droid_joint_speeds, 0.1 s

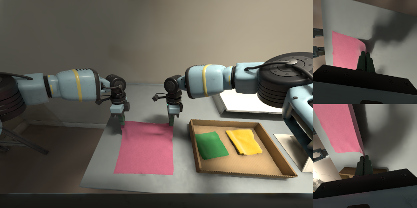R joints 119 12 -123 76 123 -73 -38, 490 -77 100, -29 1 -96, 96 -2 -29, 2. L joints 114 28 -113 82 -70 80 -42, 493 173 100, -29 0 -96, 96 -1 -29, 2. Torso joints 458. Base. Head 0 46. Camera 162 0 576, 70 0 -72, 0 -100 0

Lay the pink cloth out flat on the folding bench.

[-0.20, -0.12, 0.00, -0.41, -0.10, 0.00, -0.19, 1.00, -0.15, -0.16, 0.00, -0.38, -0.08, -0.07, -0.19, 1.00, -0.001, 0.000, 0.000, 0.00, 0.00, 0.00]
